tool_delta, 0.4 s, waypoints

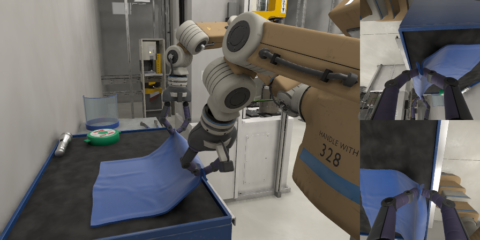R -18 258 793, -6 100 -2, 97 6 25, 1, tips 0 -10 144, 0 8 143. L 46 257 508, -12 87 49, -97 0 -25, 2, tips 0 10 144, 0 -8 144. Camera 355, 0 27 96, 100 1 0

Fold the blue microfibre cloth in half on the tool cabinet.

R499506476502500500499t500524487i500467479 L489491479500500500498t500476487i500533479
